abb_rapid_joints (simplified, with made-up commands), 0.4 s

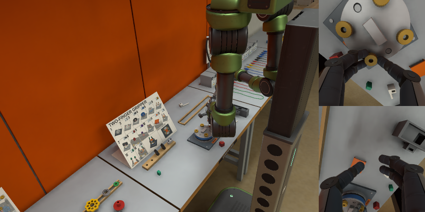R joints 32 -18 102 38 -68 108, 362 -320 921, 0 0 -100, -86 -51 0, 27, tips 0 -23 146, 12 21 146, -12 22 146. L joints -57 -7 85 -14 -39 -158, 305 -90 874, -1 0 -100, 74 -68 -1, 15, tips 0 17 145, 12 -15 146, -12 -16 146. Torso joints 844. Base. Camera -292 983 1883, 57 -60 -56, -76 -64 -10
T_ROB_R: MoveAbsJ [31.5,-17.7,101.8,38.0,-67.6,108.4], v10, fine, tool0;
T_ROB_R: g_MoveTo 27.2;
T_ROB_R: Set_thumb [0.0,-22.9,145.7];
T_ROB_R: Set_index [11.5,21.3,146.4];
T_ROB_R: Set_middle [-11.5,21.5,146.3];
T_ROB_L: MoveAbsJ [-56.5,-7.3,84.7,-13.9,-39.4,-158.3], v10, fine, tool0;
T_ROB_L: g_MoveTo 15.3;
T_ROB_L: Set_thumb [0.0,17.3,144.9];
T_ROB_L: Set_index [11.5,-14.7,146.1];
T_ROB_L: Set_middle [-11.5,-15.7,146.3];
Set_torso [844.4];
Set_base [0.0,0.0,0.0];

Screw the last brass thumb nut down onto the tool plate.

T_ROB_R: g_MoveTo 26.9;
T_ROB_R: Set_thumb [0.0,-22.2,145.6];
T_ROB_R: Set_index [11.5,21.1,146.7];
T_ROB_R: Set_middle [-11.5,21.3,146.2];
T_ROB_L: MoveAbsJ [-57.2,-7.5,85.3,-16.3,-40.2,-155.1], v30, fine, tool0;
T_ROB_L: g_MoveTo 12.6;
T_ROB_L: Set_thumb [0.0,18.0,144.9];
T_ROB_L: Set_index [11.5,-14.9,145.2];
T_ROB_L: Set_middle [-11.5,-14.9,146.4];
Set_base [0.0,0.1,0.0];
